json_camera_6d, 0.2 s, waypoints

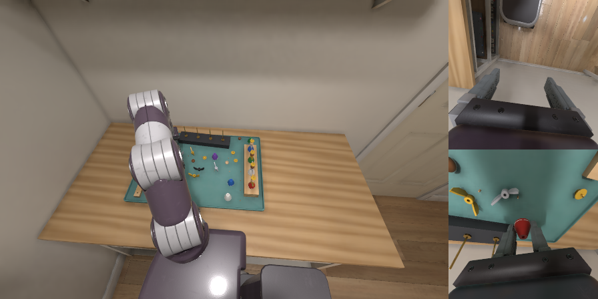R -271 -36 944, -10 32 94, -95 25 -19, 31. L -468 419 324, 0 61 79, -7 79 -61, 94. Base. Head -86 52. Camera 1588, 0 -61 -79
{"right": {"position": [-0.271, -0.036, 0.944], "rotation": [0.290, 0.915, -0.280, -0.952, 0.245, -0.185], "gripper": 0.031}, "left": {"position": [-0.468, 0.419, 0.324], "rotation": [0.997, 0.056, -0.045, -0.071, 0.787, -0.613], "gripper": 0.094}, "base": [0.000, 0.000, 0.000], "head": [-1.499, 0.909]}

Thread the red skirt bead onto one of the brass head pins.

{"right": {"position": [-0.270, -0.054, 0.922], "rotation": [0.275, 0.919, -0.284, -0.957, 0.232, -0.175], "gripper": 0.028}, "left": {"position": [-0.468, 0.419, 0.324], "rotation": [0.997, 0.056, -0.045, -0.071, 0.787, -0.613], "gripper": 0.094}, "base": [0.000, 0.000, 0.000], "head": [-1.497, 0.909]}
